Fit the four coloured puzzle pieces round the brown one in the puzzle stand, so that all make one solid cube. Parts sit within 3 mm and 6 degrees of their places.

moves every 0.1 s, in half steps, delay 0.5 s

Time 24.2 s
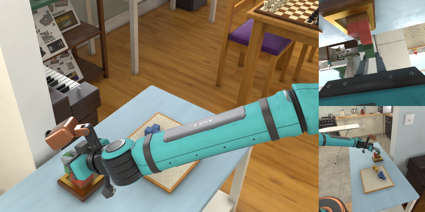C539 R443674410430549551441500419021

R502512501
R502512501
R502512501
R504510502
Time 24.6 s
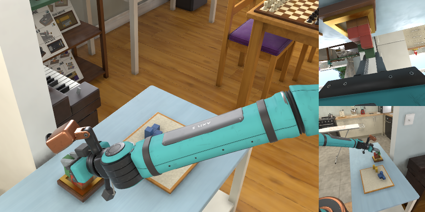C539 R443677410430549551441500419021

R504510502
hold
R504506502501500498500
hold
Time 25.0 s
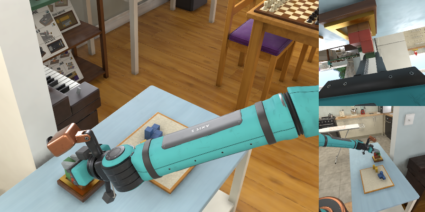C539 R443679410430549551441500419021

hold
hold
R504498502500500500514
R504498502500500500508
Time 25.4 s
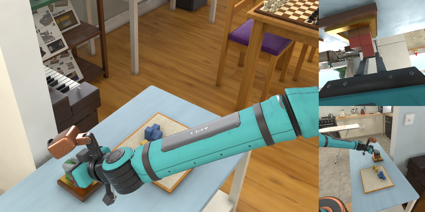C539 R443681410429549551441500419021

hold
R503496499
hold
R506494496
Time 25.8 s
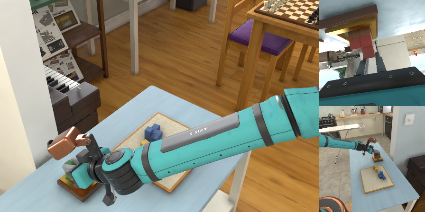C539 R443681410430550551441500419021

R512490494
R522482486500502500500
R532472480
R540460481499512497500
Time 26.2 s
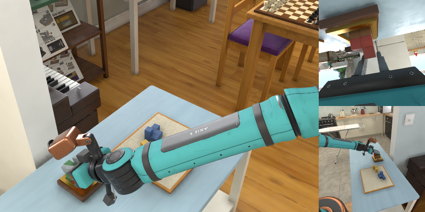C539 R444682410430550551441500419029

R546448491496524494500
R549454508489544490500
R558470523483566485509
R564490533475582482500
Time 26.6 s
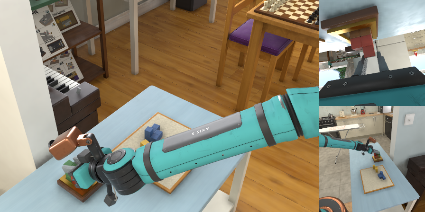C539 R445680409430550551441500419029

R568502534471594482500
R572506534467600485500
R572506534468602489500
R571504532466604493500
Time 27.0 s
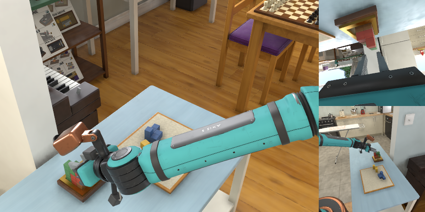C539 R452673408439553559430500429029

R569502528466604497500
R568504526465604503500
R567508523465604508500
R562520523470600512500
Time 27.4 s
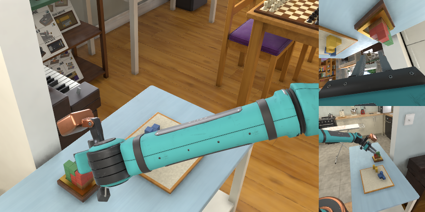C539 R462674414477567570405498470038

R554534521472594513500
R543534516479576512500
R532524513484558510500
R521510508492536507500
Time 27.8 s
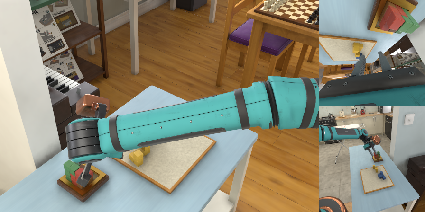C539 R472675418514580558403498525038

hold
hold
hold
hold
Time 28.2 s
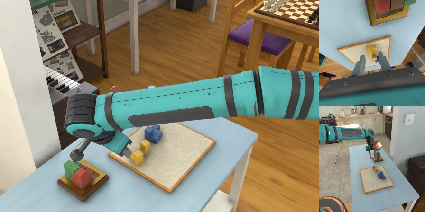C539 R480679421530589535426499567038

hold
hold
hold
hold
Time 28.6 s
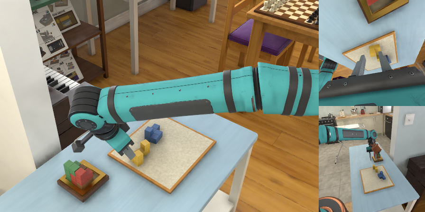C539 R482680422532590529434499575038

R505502503498500499500
R506508505
R513524510
R515536514
R521548517
R523552517
R522548515
R518538513
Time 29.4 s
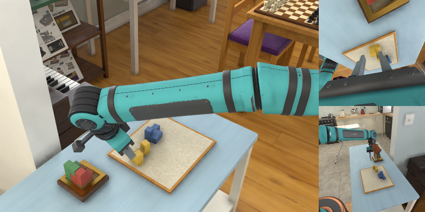C539 R482681422532590528434500575038

R512522508
hold
R504502502
hold
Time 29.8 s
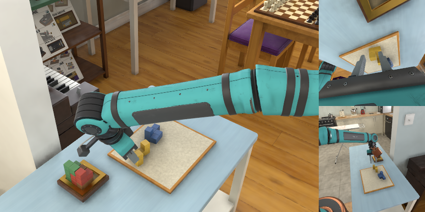C539 R485689425532590528434500575038

R502498501500500500473
hold
hold
hold
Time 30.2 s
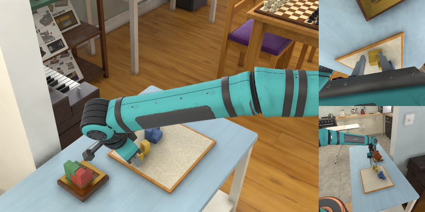C539 R486693426532590528434500575038

R503494499
R503486499
R503472499
R504458500
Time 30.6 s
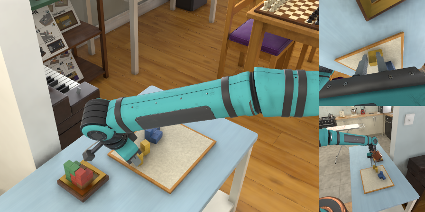C539 R486693426532590528434500575020

R504452500
R502456501
R502466501
hold
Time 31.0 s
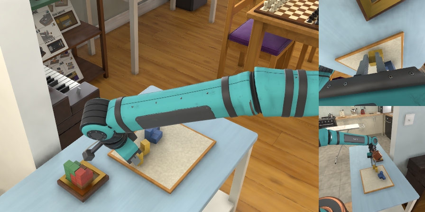C539 R486692426532590528434500575020

R502490501
hold
hold
R501482498498492504500
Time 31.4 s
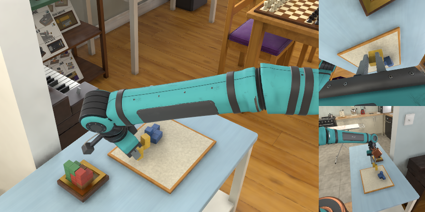C539 R486685426532590528434500575020

R499464497496480505500
R499436493489458510500
R499418488483438512500
R499424484478418514500
R500444482473406514500
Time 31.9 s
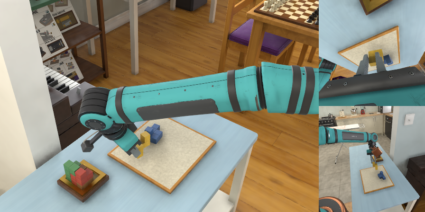C539 R486684426532590528434500575020

R499470479470400512500
R500486478469398510500
R499494475467396504500
R500496476467396500500
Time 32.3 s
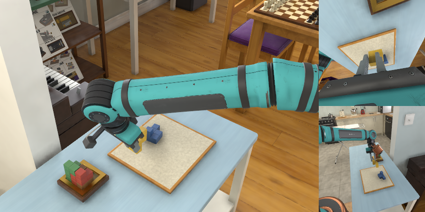C539 R486675425522593528419501558020

R500498476467396495500
R500498476467396491500
R501498479469396485500
R503498479472396480500
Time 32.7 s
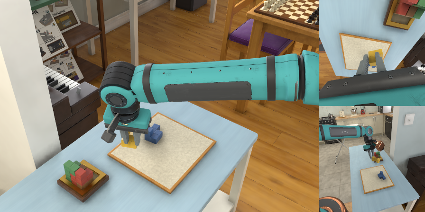C539 R485671421503598519400502508020

R502496481476396475500
R501496483478396472500
R497496488483396470500
R496494489487396467500
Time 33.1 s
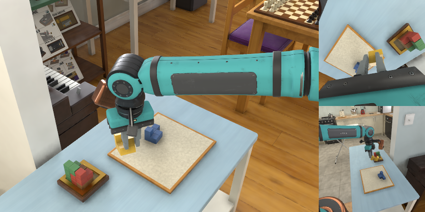C539 R485670417501600502412502452020

R492494494491396467500
R491494496497396465500
R486494498501396465500
R481494502507398466500
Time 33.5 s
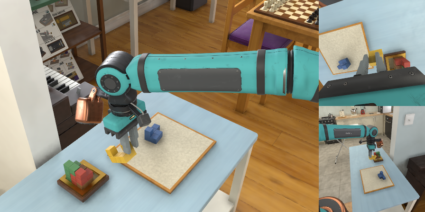C539 R485670414516599494452502412020

R476492504513398468500
R473492505516396470500
R468492507520396472500
R463490507525396476500
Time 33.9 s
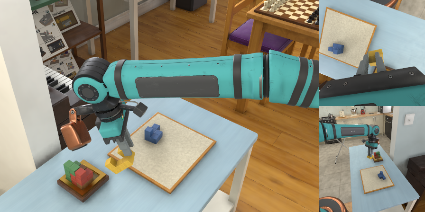C539 R484670413534594504508502400020

R456492508527396480500
R451490505530396483500
R446490506532396489500
R441490503534394494500
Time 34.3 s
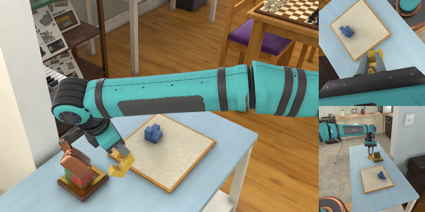C539 R480669414540586532560502420020

R439490502534394498500
R436490499534394503500
R435490493533394509500
R434490491532394513500
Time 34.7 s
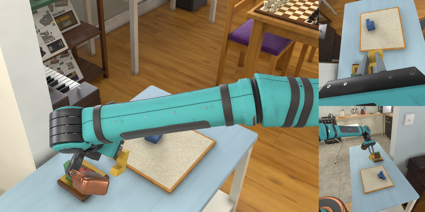C539 R473669415522575562594501465020

R435490487528398516500
R442490483523406517500
R455494483515426514500
R471496486510446511500
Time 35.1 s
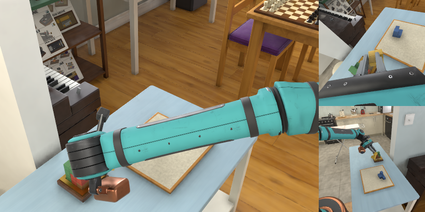C539 R463668416483561577598500521020

R486498491504468506500
hold
hold
R502498501499498502500
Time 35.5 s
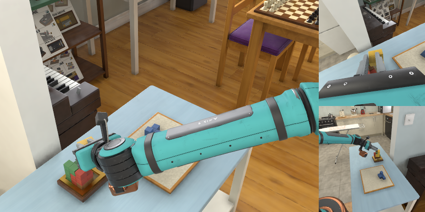C539 R452666414440547565573500568020

hold
hold
hold
hold
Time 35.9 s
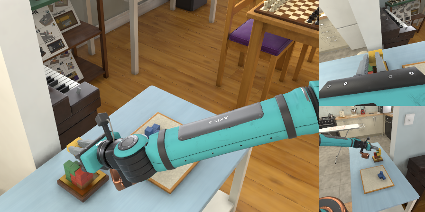C539 R449666412427543554559500580020

hold
hold
R504498500
R504500500
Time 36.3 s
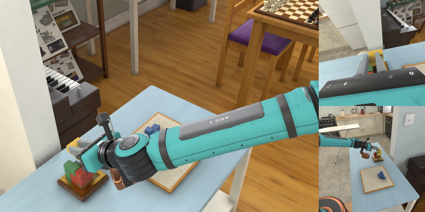C539 R449666412427543553559501581020

R504504500
R504506500
R504508500
R503510499
R502510501
R502512501
R504510502
R504512502
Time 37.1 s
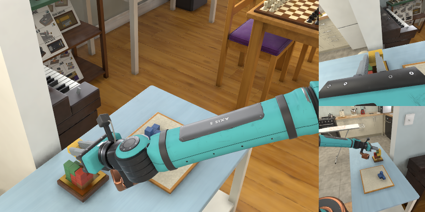C539 R450668412427543553559501581020

R504510500
R503512499
R503512499
R502512501
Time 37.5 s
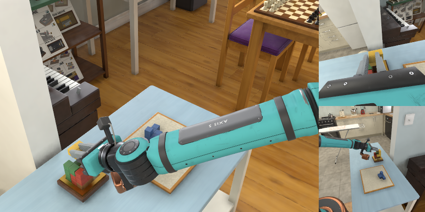C539 R449670412427543553559501581020

R502510501
R502510501
R502510501
R503512499
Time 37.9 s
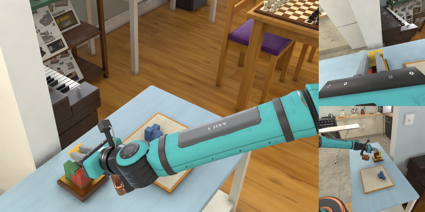C539 R450672412427543553559501581020

R503510499
R503510499
R502510501
R502508501
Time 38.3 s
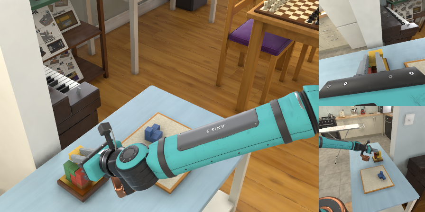C539 R450674412427543553559501581020

R502506501
hold
hold
hold
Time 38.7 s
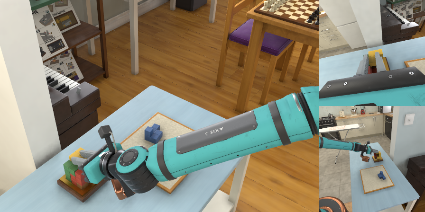C539 R450676412427542553559500581020

hold
R502496501500500500514
R502496501500500500508
hold
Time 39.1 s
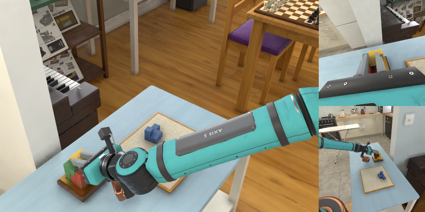C539 R449678412427542553559500581020

hold
R505496498
R509494495
R519488489
R529480481
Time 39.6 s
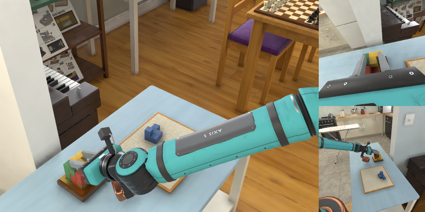C539 R449678412427543553559500581028

R539472474500500500532
R545460470
R542460473
R533468478
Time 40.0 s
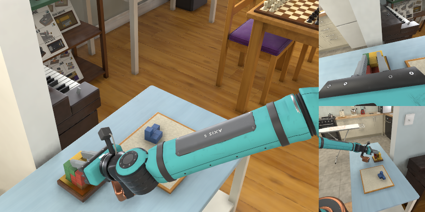C539 R450677412427543553559500581028

R522480486
hold
hold
hold
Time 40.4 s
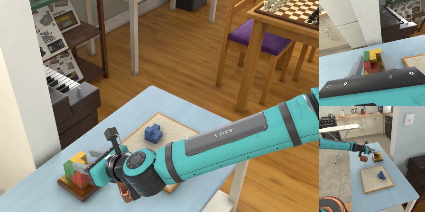C539 R455673408427543553559500581060

hold
hold
hold
hold
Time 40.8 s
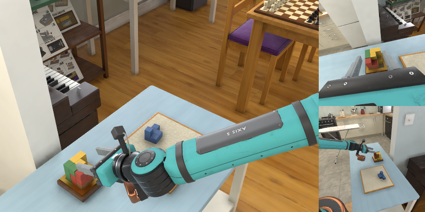C539 R459670406427543553559500581060

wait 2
R505498504496508498477
R511498510494520495500
R517500519488542488500
R526502525482564482500
R533506529473582478500
R539510530466594479500
R544510530460600481500
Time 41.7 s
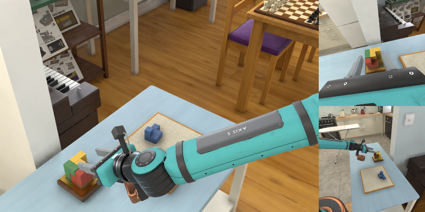C539 R459670406429544555562501579037

R543508525458604487500
R542506522455604492500
R540506519456606499500
R538506518456604504500
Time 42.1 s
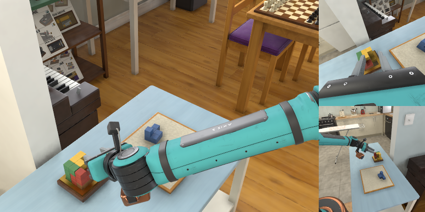C539 R463671411458557571587502550037

R534504516458604509500
R533502515459604516500
R529502514461604521500
R526500515465604528500
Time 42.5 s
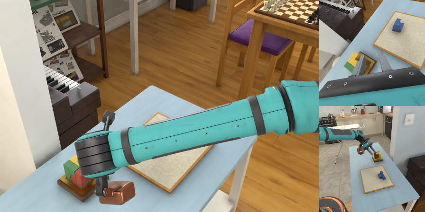C539 R469673414501575566600502496037

R521500517470604530500
R518500518475604534500
R516500518479604539500
R513498519487602542500
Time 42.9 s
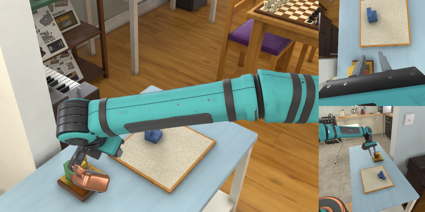C539 R474674417525589539582502443037

R511498523493602543500
R510498525499602544500
R510498529504602544500
R511496532511602543500
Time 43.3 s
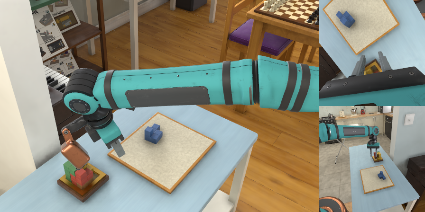C539 R477675419522597511538502407037

R511494536518602542500
R512494539523602540500
R514494540529600536500
R517494539534600532500
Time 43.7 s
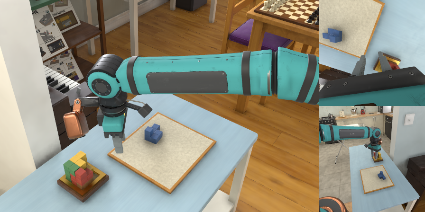C539 R478675423502600501482502402037

R520494541538600527500
R522494542541602522500
R527494542543602516500
R529502541545602508500
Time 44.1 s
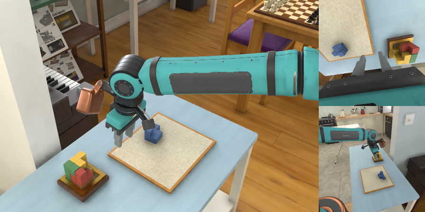C539 R480674429485598516432501427037

R533516538547600503500
R532536535546596496500
R530552530542590491500
R525544521534572489500
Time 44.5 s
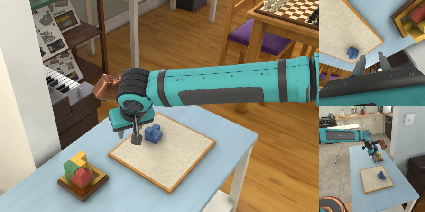C539 R483674435489590542403501474037

R520526514524552491500
R514508509514530493500
hold
hold
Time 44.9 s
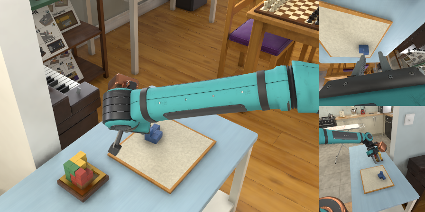C539 R487679441517578560404500527037

hold
hold
hold
hold
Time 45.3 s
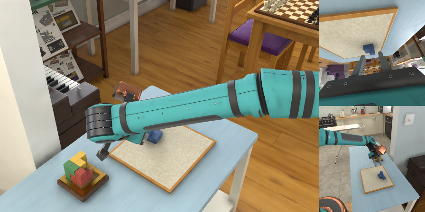C539 R490683443534571562412499548037

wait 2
R505502503
R509508509500498500500
R514520518
R518530528
R522538537
R523542540
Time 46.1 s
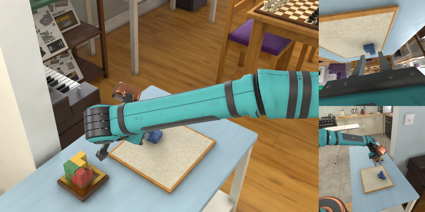C539 R490683443535571562413500549037

R523538535
R519530529
hold
R507508508
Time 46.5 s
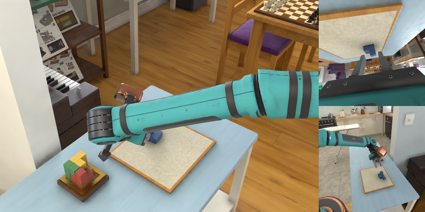C539 R491686446534570562412500548037

hold
hold
hold
R502496501500500500473
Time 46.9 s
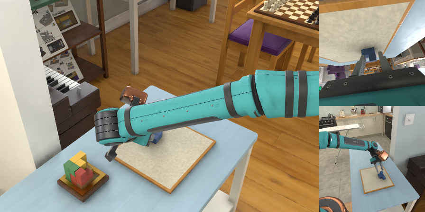C539 R494692451534571562412500548037

hold
hold
hold
R504494502
